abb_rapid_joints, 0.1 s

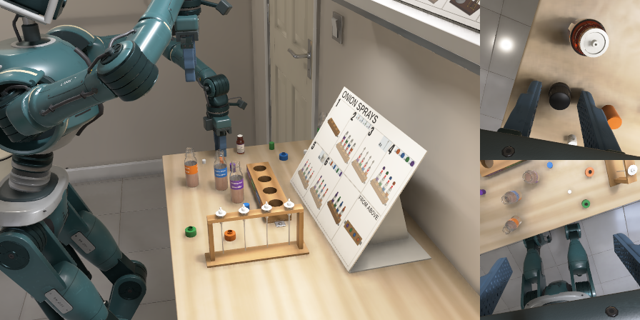R joints 114 29 -74 93 -65 115 -107, 401 -114 1236, 0 0 -100, 0 -100 0, 110. L joints 88 49 -108 101 -95 71 -111, 454 235 870, 0 0 -100, 26 -96 0, 40. Torso joints 414. Base. Camera 461 -1296 1575, 3 90 -44, 100 -5 -4
T_ROB_R: MoveAbsJ [114.1,29.3,-73.8,93.1,-65.2,115.3,-107.5], vmax, fine, tool0;
T_ROB_R: g_MoveTo 110.0;
T_ROB_L: MoveAbsJ [88.4,48.8,-108.3,101.1,-95.1,71.1,-111.3], vmax, fine, tool0;
T_ROB_L: g_MoveTo 40.3;
Set_torso [414.0];
Set_base [0.0,0.0,0.0];

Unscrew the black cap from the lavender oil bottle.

T_ROB_L: MoveAbsJ [88.3,48.7,-108.3,101.0,-95.1,71.1,-111.3], vmax, fine, tool0;
T_ROB_L: g_MoveTo 0.3;
